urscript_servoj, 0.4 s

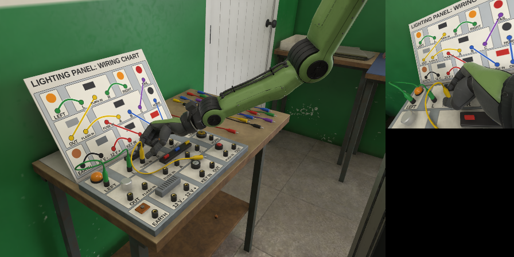R joints 6 14 58 -5 80, 567 -289 875, 64 44 -63, 57 -82 1, 11, tips 15 28 124, 15 66 125, 7 44 74, -10 40 66. Torso joints 912. Camera 551 445 1332, -15 -87 -47, -99 16 1
servoj([0.1027, 0.2444, 1.0124, -0.0834, 1.3947])
rq_move(225)
set_thumb([0.015, 0.028, 0.124])
set_index([0.015, 0.066, 0.125])
set_middle([0.007, 0.044, 0.074])
set_ring([-0.010, 0.040, 0.066])
set_torso([0.912])

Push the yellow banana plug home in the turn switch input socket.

servoj([0.0563, 0.2716, 1.0843, -0.0451, 1.4056])
rq_move(224)
set_index([0.015, 0.065, 0.125])
set_middle([0.007, 0.043, 0.073])
